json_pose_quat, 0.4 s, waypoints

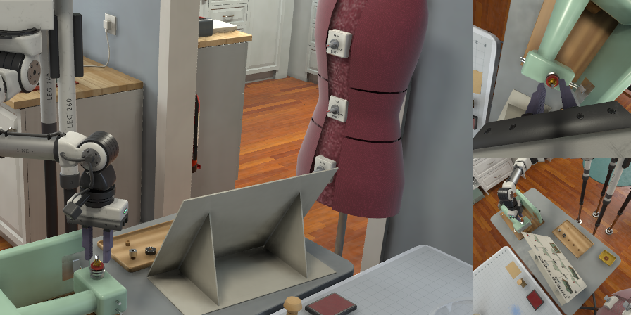R 780 71 161, 0 0 -100, -57 -82 0, 28. Base. Camera 2052 -250 901, -84 41 -37, 41 91 7
{"arm": {"position": [0.780, 0.071, 0.161], "rotation": [0.001, 0.954, -0.301, 0.000], "gripper": 0.028}, "base": [0.000, 0.000, 0.000]}

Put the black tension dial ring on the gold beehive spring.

{"arm": {"position": [0.759, 0.090, 0.210], "rotation": [0.003, 0.956, -0.295, 0.000]}, "base": [-0.001, 0.000, 0.000]}
